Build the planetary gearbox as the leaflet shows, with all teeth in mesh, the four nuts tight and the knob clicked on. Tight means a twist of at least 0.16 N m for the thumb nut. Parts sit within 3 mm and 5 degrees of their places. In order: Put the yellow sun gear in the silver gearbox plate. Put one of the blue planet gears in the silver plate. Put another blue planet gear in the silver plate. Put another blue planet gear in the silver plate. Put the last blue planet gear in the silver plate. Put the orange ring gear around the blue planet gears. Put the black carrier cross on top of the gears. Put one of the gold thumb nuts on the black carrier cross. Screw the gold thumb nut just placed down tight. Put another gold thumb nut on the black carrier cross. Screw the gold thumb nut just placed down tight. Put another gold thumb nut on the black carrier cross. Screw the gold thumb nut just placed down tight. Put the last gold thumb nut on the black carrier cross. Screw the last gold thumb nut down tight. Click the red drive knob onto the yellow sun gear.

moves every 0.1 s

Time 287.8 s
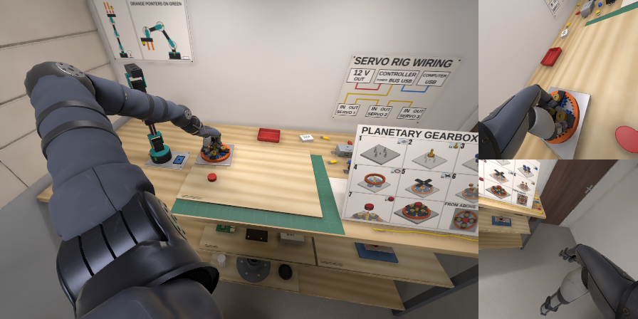C540 R632571194500600500579500562096t515488623i521606624m504606625r487607622l472604602e563521117 L471625409500600500427500431009t515471625i515436626m506457574r490460566l479461560e418534337 E552540

Lt501494498i502509497m500500499l500500499
Lt502486496i503517495m500500497r500500497l500500497
Lt502480493i504523492
Lm500500497r500500497l501500497
Lm500500497r500500497l501499497
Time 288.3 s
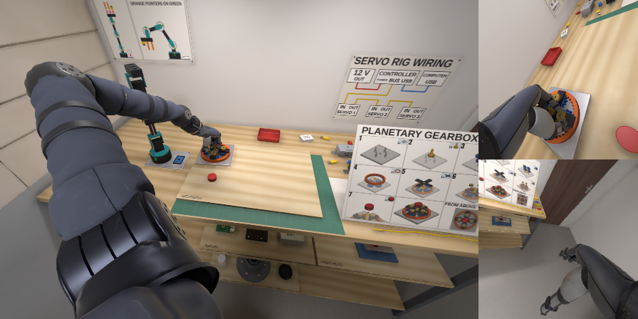C540 R632571194500600500579500562096t515488623i521606624m504606625r487607622l472604602e563521117 L471625409500600500427500431007t516469624i517438625m506457571r490460563l479461557e418534336 E552540

L500500499500501500500m500500497
L499500499500511500500m500500497r500500497l500500498
L499500499500524500500m500500497r500500497l500500498
L500500500500532500500
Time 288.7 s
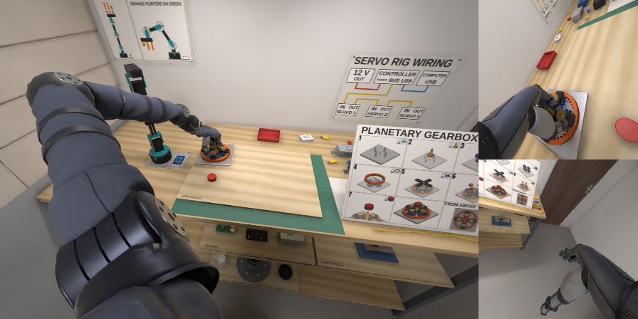C540 R632571194500600500579500562096t515488623i521606624m504606625r487607622l472604602e562521117 L471625409500600500417500444006t518468624i517437626m506457567r491460559l479461554e415540336 E552540

L500500501500533500500i502523491m500500497r499499498l500499498
L499500502500523500500
L499500502500510500500t497483494m500499498r500499498
hold
